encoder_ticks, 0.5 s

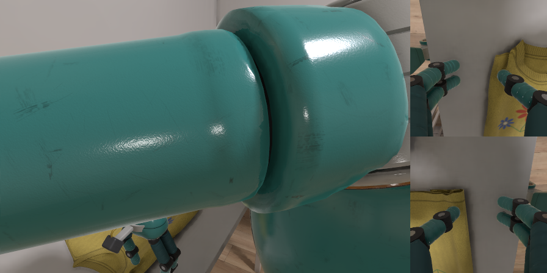R joints 72 68 -87 133 -111 72 84, 295 -206 831, 1 0 -100, -100 0 -1, 49, tips 0 -34 146, 12 32 147, -12 32 147. L joints 75 62 -89 132 -111 72 90, 294 171 831, 1 0 -100, 100 0 1, 49, tips 0 34 146, 12 -32 147, -12 -32 147. Torso joints 486. Base. Camera 35 423 1229, 44 -82 -37, -88 -47 -1
2865,2824,1058,3566,783,2865,3002,49,0,-34,146,12,32,147,-12,32,147,2906,2750,1030,3555,780,2873,3074,49,0,34,146,12,-32,147,-12,-32,147,486,0,0,2048

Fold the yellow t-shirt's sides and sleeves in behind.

2873,2829,1065,3569,798,2870,2997,50,0,-34,146,12,33,147,-12,32,147,2915,2751,1038,3554,801,2878,3069,49,0,34,146,12,-32,147,-12,-33,147,486,0,0,2048
